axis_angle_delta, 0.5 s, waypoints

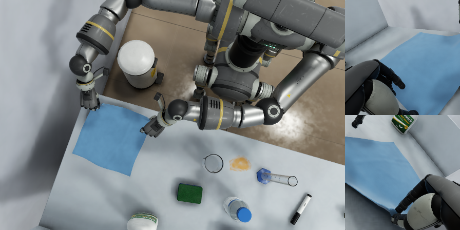R 584 -572 57, 4 1 -100, 95 32 4, 0, tips 13 31 104, 14 43 105, 5 38 55, -9 35 49, -18 35 45. L 602 -360 57, -13 -33 -93, -92 40 -1, 25, tips 13 -13 104, 13 -65 105, 5 -37 62, -8 -34 56, -18 -33 49. Camera 706 -226 1059, -17 -5 -99, -28 96 0

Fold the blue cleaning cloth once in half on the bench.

right position: 0.0 0.3 -0.2; gripper: 0.0; thumb: 0.0 0.6 -0.2; index: 0.1 -0.6 -0.2; middle: 0.0 0.0 0.0; ring: 0.0 0.0 0.0; little: 0.0 0.0 0.0
left position: -1.2 -0.4 -3.0; rotation: 0.20 0.98 0.00 3.6; gripper: 2.5; thumb: 0.0 0.0 0.0; index: 0.0 0.0 0.0; middle: 0.0 0.0 0.0; ring: 0.0 0.0 0.0; little: 0.0 0.0 0.0
